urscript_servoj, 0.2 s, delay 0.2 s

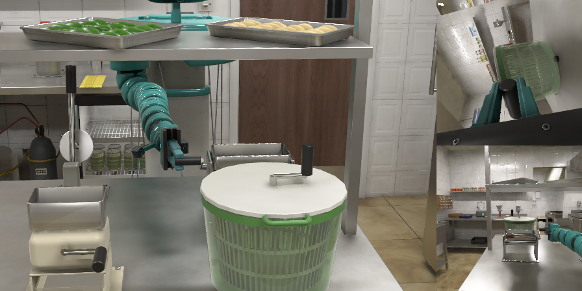R joints -25 34 11 -3 67 -3 -161, 1042 -19 1083, 98 20 -7, -7 0 -100, 24. Torso joints 529. Camera 2622 -53 1612, -95 8 -30, 8 100 0
servoj([-0.4281, 0.5889, 0.1919, -0.0480, 1.1663, -0.0545, -2.8034])
rq_move(200)
set_torso([0.529])

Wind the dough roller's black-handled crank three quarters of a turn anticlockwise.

servoj([-0.7874, 0.6085, 0.4261, -0.0258, 0.9352, -0.0986, -2.6851])
rq_move(209)
set_torso([0.538])
